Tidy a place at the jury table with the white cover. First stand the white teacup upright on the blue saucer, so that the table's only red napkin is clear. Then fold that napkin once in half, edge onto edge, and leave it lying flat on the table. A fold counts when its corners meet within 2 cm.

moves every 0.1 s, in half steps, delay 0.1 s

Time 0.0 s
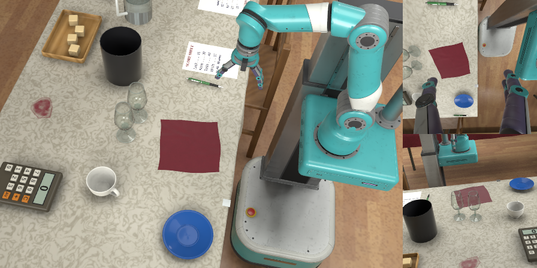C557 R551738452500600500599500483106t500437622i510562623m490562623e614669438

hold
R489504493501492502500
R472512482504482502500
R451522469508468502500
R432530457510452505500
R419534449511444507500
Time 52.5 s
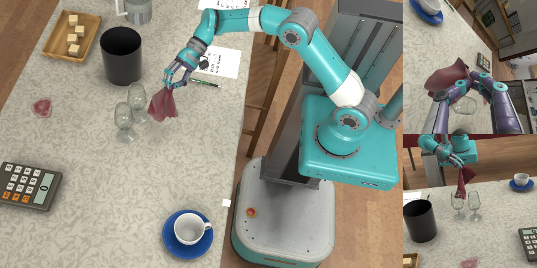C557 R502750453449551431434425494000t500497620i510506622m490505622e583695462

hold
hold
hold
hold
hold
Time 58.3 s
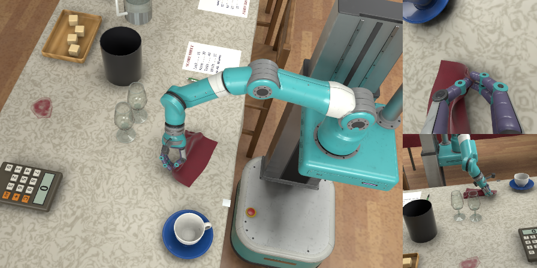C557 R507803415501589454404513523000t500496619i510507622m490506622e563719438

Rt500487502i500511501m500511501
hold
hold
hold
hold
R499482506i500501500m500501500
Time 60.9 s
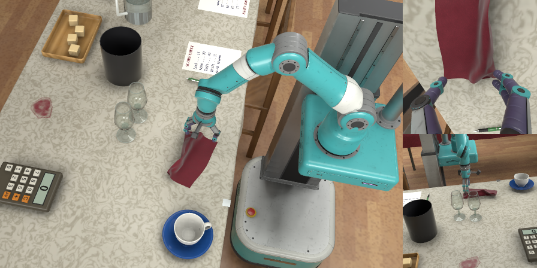C557 R529801445498600501407498535078t500453623i510546623m490546623e575696439

R500526504501508502500
R501522502
R500518500
R500510500
hold
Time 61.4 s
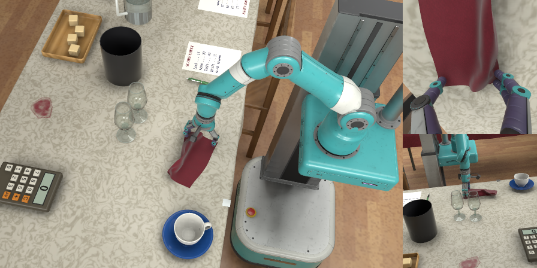C557 R529807445497600501408497540080t500452623i510547623m490547624e572700440

hold
hold
R500502500
R500504500
R500504500
R500506500t500500499
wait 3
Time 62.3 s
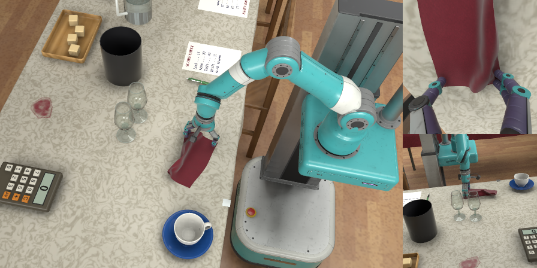C557 R529808446498600501408497540081t500452622i510547623m490547624e572700440

hold
Rt500503501i500499500m500499500
R497504502501500502500t500515501i500489501m500490501
R493504504t500529498i500479500m500479500
R490504504t500542491i500469496m500469496
R490506504t500537488i500472494m500471494
R492504502t500527488i500473491m500472491
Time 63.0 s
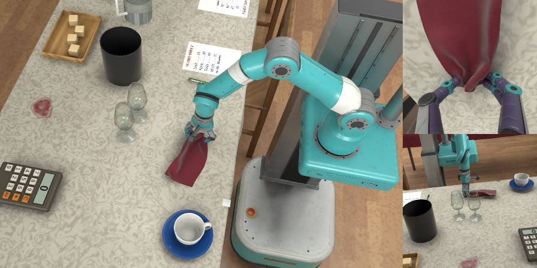C557 R528808446497600501408497540024t500484618i510523622m490523622e572701440

R493500504501500502500t500515493i500482493
R493500504t500497503i500499500m500499500
R492500502501500502500t500484509i500510504m500509504
R492500502t500473510i500519505m500519505
R492498502t500480507i500513504m500513504
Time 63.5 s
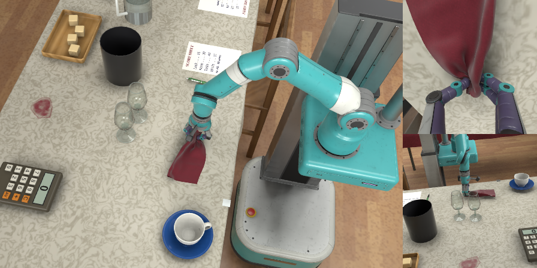C557 R526808447496600502408496539011t500489618i510514621m490514621e571702441

R493500504t500486503i500508502m500510502
R495504503t500491501
Rt500492502m500501500
hold
hold
Rt500495501
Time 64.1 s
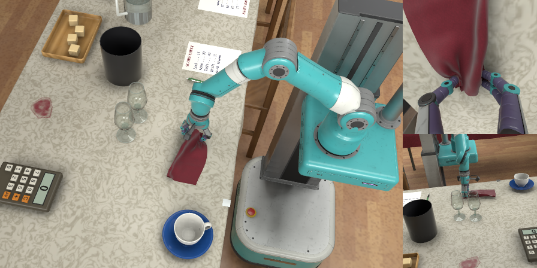C557 R524807448496600502408496540038t500473622i510525624m490526624e571703441

R500494500
R500480500
R502466499t500499500
R503454498t500503500
R504454495500488500500i500501500
R504470491500460500500
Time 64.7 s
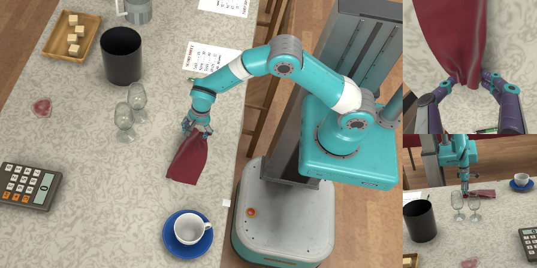C557 R524801447496600502408495539041t500470623i510525624m490526624e574698440

R506488487500434500500m500501500
R507496484502422499500t500500499
R508498483502418499500i500502499
R508500483501416497500i500502500m500501500
R508500483501416497500t500499500i500502500m500502500
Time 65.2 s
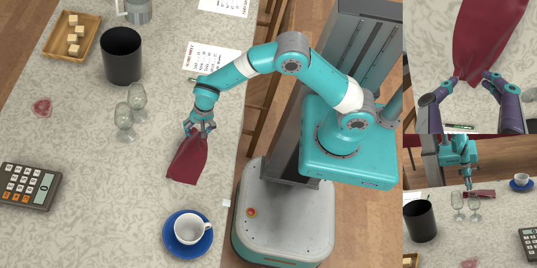C557 R526796444495600501402496482040t500472622i510526623m490527624e576694439

R508500483501418497500
R508500483499418498500t500498500i500501500
R508500483500416500500t500499500
R508500483502422499500t500499500i500501500m500501500
R508500486502436499500
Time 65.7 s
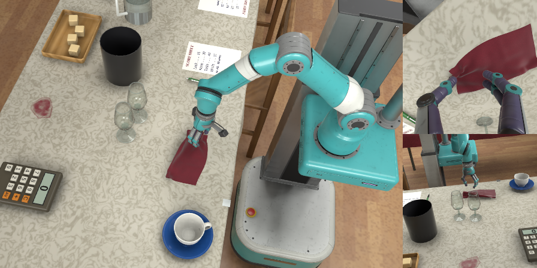C557 R528796439497600498444497418043t500471622i510528623m490528623e577693437

R504500491499456498500
R501500494499478498500
hold
R500500500
hold
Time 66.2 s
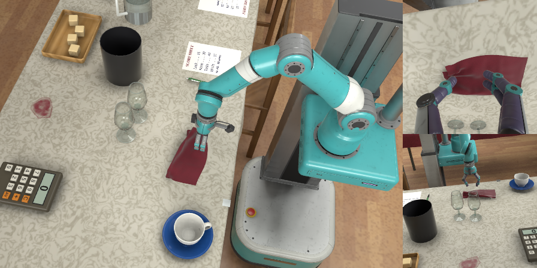C557 R530796437499600498475498403044t500470622i510529623m490529623e577693436

R499500503500508500500
R496502505500528500500
R492502510500548500500
R491502515500564500500
R490502518500574500500t500501500i500499500m500499500
